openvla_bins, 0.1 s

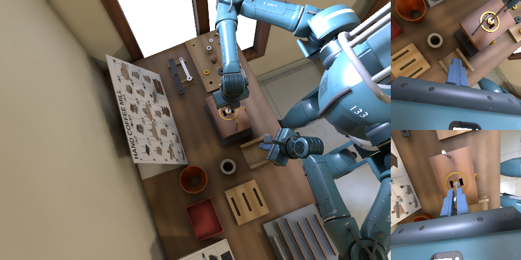R 118 -95 1128, 4 18 98, 93 -37 3, 6. L 227 56 1073, -41 3 91, 44 -87 23, 0. Base. Camera 1241, -9 -30 -95

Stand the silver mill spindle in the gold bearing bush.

128 128 128 128 128 128 66 128 128 128 128 128 128 3 128 128 128
